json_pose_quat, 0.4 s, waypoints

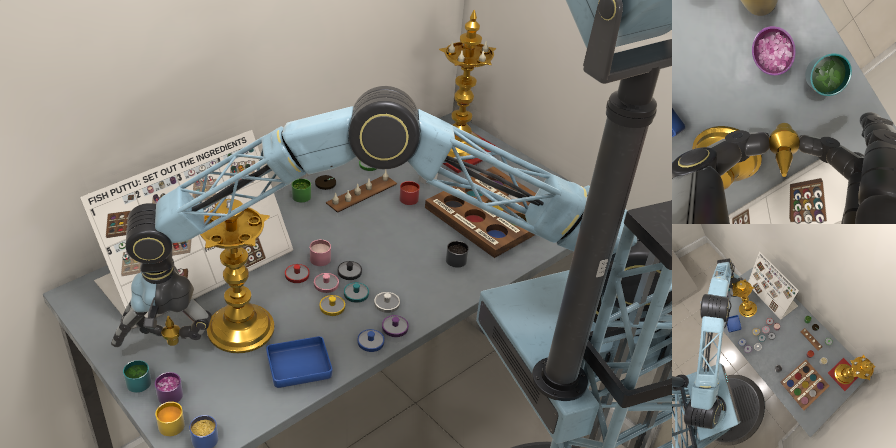R 405 784 68, 5 -3 -100, 44 90 -1, 32, tips 0 -29 157, 30 105 171, 0 27 160, -30 105 172. Base. Camera -792 842 1284, 74 -25 -63, -32 -95 0
{"arm": {"position": [0.405, 0.784, 0.068], "rotation": [0.030, 0.223, 0.974, -0.010], "gripper": 0.032, "thumb": [0.000, -0.029, 0.157], "index": [0.030, 0.105, 0.171], "middle": [0.000, 0.027, 0.160], "ring": [-0.030, 0.105, 0.172]}, "base": [0.000, 0.000, 0.000]}

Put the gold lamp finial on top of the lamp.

{"arm": {"position": [0.432, 0.821, 0.156], "rotation": [0.029, -0.052, 0.998, 0.002], "gripper": 0.017, "thumb": [0.000, -0.022, 0.155], "index": [0.030, 0.094, 0.176], "middle": [0.000, 0.016, 0.155], "ring": [-0.030, 0.099, 0.175]}}
